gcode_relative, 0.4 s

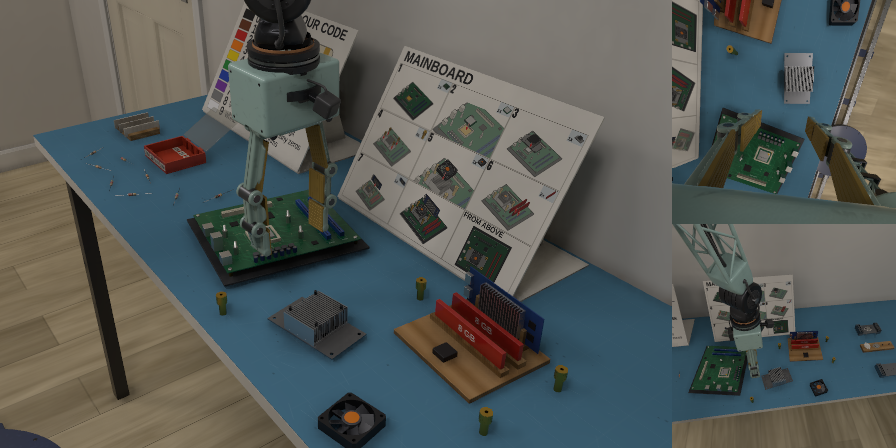R 540 -408 123, 0 1 -100, -100 -4 0, 88. Camera 75 -1125 632, 52 68 -51, 79 -61 0

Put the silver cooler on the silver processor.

G91 G1 X-13.2 Y-57.1 Z-5.6 A0.3 B0.1 C5.1 S88.4
